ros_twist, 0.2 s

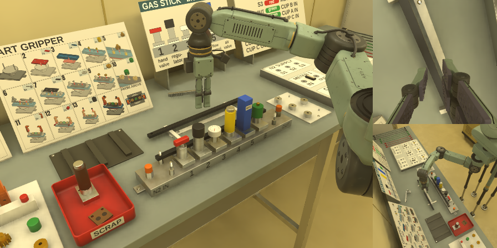R 745 -39 76, -1 0 -100, -93 37 1, 21. Base. Camera 96 460 526, 69 -47 -55, -58 -81 -4

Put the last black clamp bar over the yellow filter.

twist: {linear: {x: 0.023, y: -0.012, z: -0.041}, angular: {x: 0.00, y: -0.03, z: 1.23}}
gripper: {position: 0.021}
cmd_vel: {linear: {x: 0.000, y: 0.000}, angular: {z: 0.00}}
